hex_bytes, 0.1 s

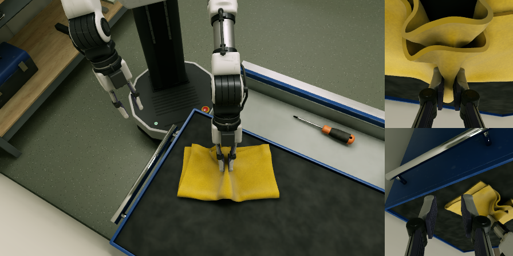R -195 648 421, 22 93 -31, 82 0 57, 30. L 51 751 297, 0 87 -50, 100 0 1, 9. Camera 1766, -5 88 48, 100 5 0

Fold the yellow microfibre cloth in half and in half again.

8088017F7800800800B1379A7F173C8027EB7FCF1A
